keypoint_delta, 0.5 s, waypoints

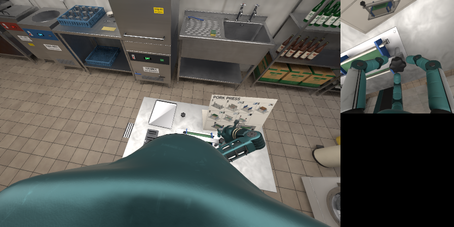R 337 722 201, 0 100 0, 45 0 -89, 49, tips 0 -32 152, 28 16 153, -29 16 153. Base. Camera 865, 0 88 48, 100 0 0

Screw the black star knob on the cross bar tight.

R501501499505500491495500509t500504501i495497500m505497500 B500500500
